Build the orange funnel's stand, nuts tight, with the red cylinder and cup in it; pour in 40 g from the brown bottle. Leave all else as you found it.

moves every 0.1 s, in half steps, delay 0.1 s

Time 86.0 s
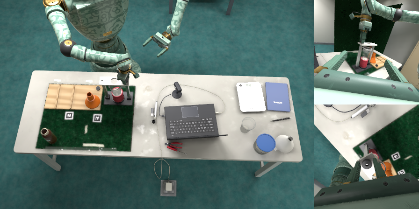C565 R448887471496600500485500401037e380822484 L485884524433497426426500567110e536835616

R500498500503382499500
R500498500503384499500
R500500500501384498500
R500500500501382498500e497518501
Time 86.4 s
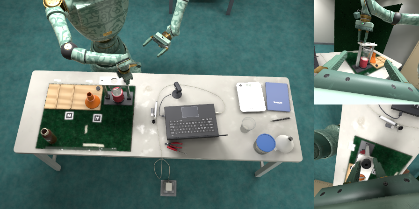C565 R448887471496600500568503427037e380828484 L485884524433497426426500567110e536835616

R500498500503382499500
R499498502503384499500
R499500502504384497500
R498500499504382497500
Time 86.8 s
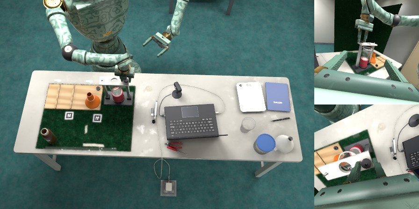C565 R448887471496600500600504508037e379833485 L485884524433497426426500567110e536836616

R498500499501382498500
R500500500501382498500
R499498502503384499500
R500498500503392499464
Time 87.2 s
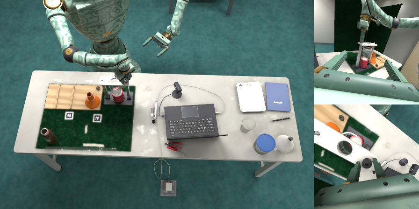C565 R448887471496600500565503576037e380837486 L485884524433497426426500567110e536836616

R500500500501432498500
hold
hold
hold
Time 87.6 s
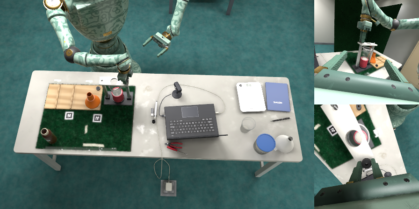C565 R448887471496600500529501596027e380840487 L485884524433497426426500567110e536836616

R500500500500500500500
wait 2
R499500502500550500500
R499500502497600501500
R499500502497616501500
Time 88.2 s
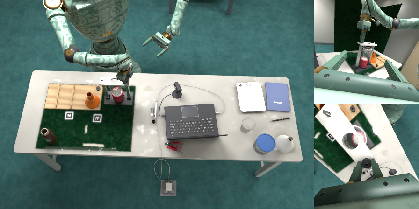C565 R448887471496600500562503579027e380837486 L485884524433497426426500567110e536836616

R498502499497616501500
R500502500496616503500
R500502500496616503500
R498502499495618504500
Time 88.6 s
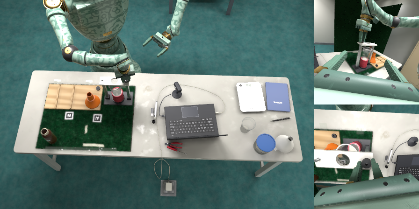C565 R448887471497600501600503501027e379833485 L485884524433497426426500567110e536836616

R498502499495618504500
R497502501497618505500
R497502501498616503500
R497502501498616503500
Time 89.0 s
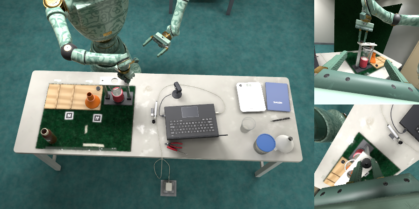C565 R448887471497600500563502423027e379828484 L485884524433497426426500567110e536836616

R497502501498618503500e504468500
R499502502498616503500
R499502502498616503500
R499504502498618503500
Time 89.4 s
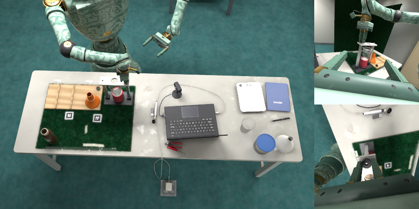C565 R448887471497600500490499400027e380823484 L485884524433497426426500567110e536835616

R497504501498618503500
R497504501496616503500
R499504502496616503500
R500504500496618503500
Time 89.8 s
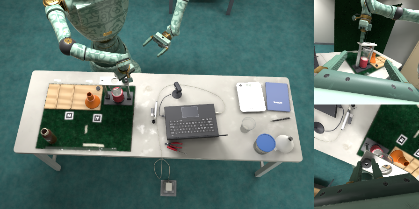C565 R448887471497600500416497446027e381817484 L485884524433497426426500567110e536835616

R498504499495618504500e516468509
R497504501497616505500
R497506501497616505500
R497506501497616505500
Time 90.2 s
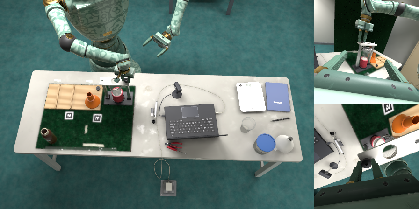C565 R449887471497600500409497542027e383810486 L485884524433497426426500567110e536836616

R495506502497610505500
R496506503498568503500
hold
R497506501501502503500
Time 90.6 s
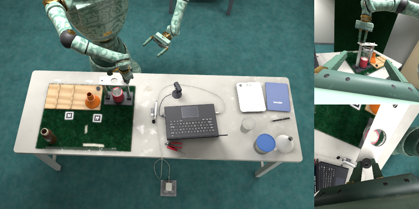C565 R448887471497600499443499582027e385806487 L485884524433497426426500567110e536836616

hold
R498506503
R498506503501498503510
hold
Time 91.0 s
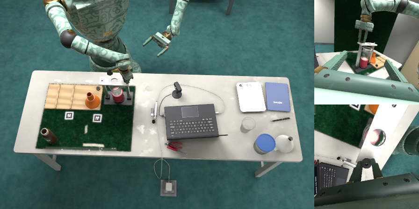C565 R448887471497600500443498582037e385806487 L485884524433497426426500567110e536836616

hold
hold
R499496502500472500500
R500498500503426499500e496514495
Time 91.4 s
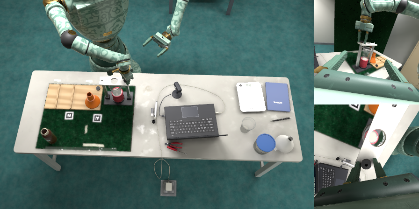C565 R448887471496600500436498577037e385807487 L485884524433497426426500567110e536835616

R500498500504394497500
R500498500504384497500
R500498500503382499500
R500500500503382499500
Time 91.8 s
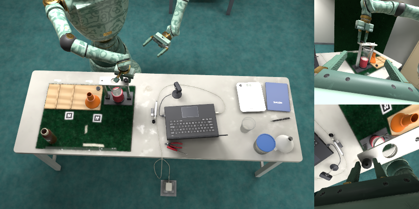C565 R448887471496600500400496503037e382813485 L485884524433497426426500567110e536835616

R500500500504382497500
R498500499504384497500e491522495
R497498501503384499500
R501498503503382499500
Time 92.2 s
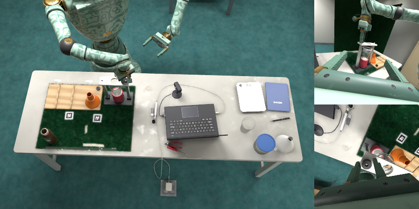C565 R448887471496600500435497424037e381818484 L485884524433497426426500567110e536835616

R500500500503382499500
R500500500504384497500
R500498500504384497500
R500500500501382498500
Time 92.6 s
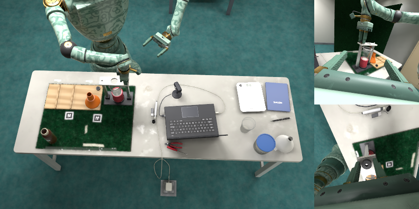C565 R448887471496600501519501402037e380825484 L485884524433497426426500567110e536835616

R499500502501382498500
R497498501503384499500
R498498499503384499500e499516502
R500500500503382499500
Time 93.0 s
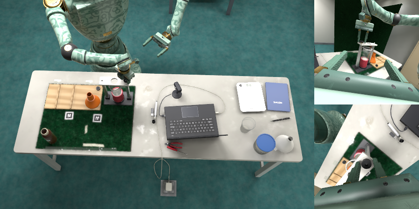C565 R448887471495600500583504444037e379829484 L485884524433497426426500567110e536835616

R500500500502382497500
R500500500504384497500
R498498499503384499500
R500500500501384498500
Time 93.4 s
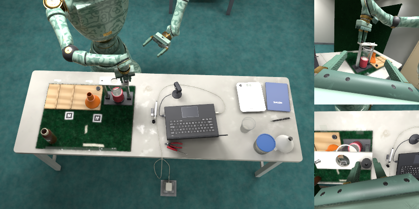C565 R448887471496600500591504541037e380835485 L485884524433497426426500567110e536836616

R499500502501384498500
R499498502503384499500
R500500500503410499463
R500500500501458498500
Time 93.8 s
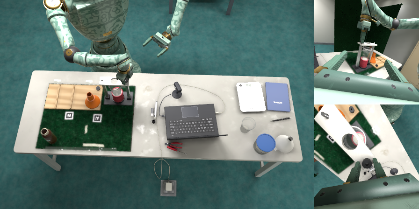C565 R448887471496600500533502594027e380839487 L485884524433497426426500567110e536836616

hold
R500500500500500500500
R500500500
hold
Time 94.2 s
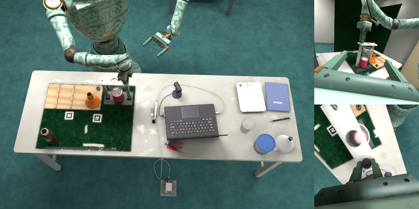C565 R448887471496600500529501596027e380840487 L485884524433497426426500567110e536836616

hold
hold
hold
R497500501
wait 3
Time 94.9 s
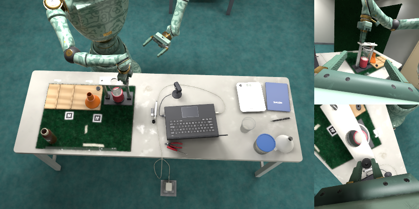C565 R448887471496600500529501596027e380840487 L485884524433497426426500567110e536836616

R500502500499548502500
R499502502497598501500
R499502502497616501500
R498502499496618503500
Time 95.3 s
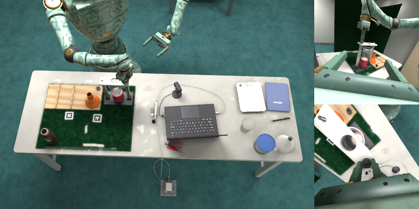C565 R448887471496600500570502572027e379837486 L485884524433497426426500567110e536836616

R498502499496618503500
R498502499496616503500
R498502499495616504500
R498502499495618504500
